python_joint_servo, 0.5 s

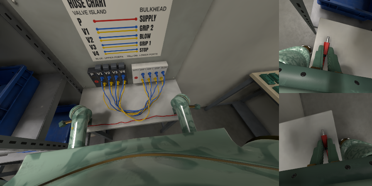R joints -10 2 -1 113 23 -126 132, 287 -318 15, 0 -38 -93, -100 -1 0, 11. L joints -10 3 -1 114 25 -126 133, 281 326 15, -1 38 -93, 100 2 0, 11. Torso joints 461. Base. Camera 99 -8 634, 53 -6 -84, -12 -99 0
right.servo_j([-0.168, 0.027, -0.024, 1.978, 0.404, -2.197, 2.297])
right.gripper.move(0.011)
left.servo_j([-0.183, 0.044, -0.010, 1.991, 0.429, -2.206, 2.323])
left.gripper.move(0.011)
torso.move(0.461)
base.move(0.000, 0.000, 0.000)

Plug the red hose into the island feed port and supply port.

right.servo_j([-0.078, -0.016, -0.057, 2.133, 0.482, -2.384, 2.156])
right.gripper.move(0.000)
left.servo_j([-0.106, 0.007, -0.022, 2.096, 0.525, -2.415, 2.177])
left.gripper.move(0.000)
